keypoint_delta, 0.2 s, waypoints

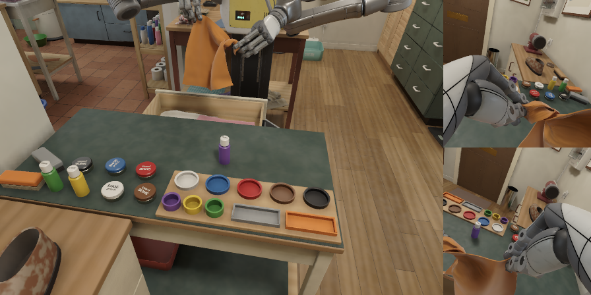R -79 244 966, 17 96 -21, -24 -17 -96, 0, tips 17 42 136, 27 53 135, 6 53 137, -11 52 131. L 58 324 910, -79 61 -10, -2 13 99, 0, tips 19 -52 133, 28 -58 137, 6 -43 131, -11 -51 131. Base. Camera 1376, 0 63 78, 100 0 0

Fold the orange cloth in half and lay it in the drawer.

R500500500500500500500500500t502517494i496491497m500494497r500500500 L500500500500500500500500500t503474486i492521491m500501499r500499500 B500500500
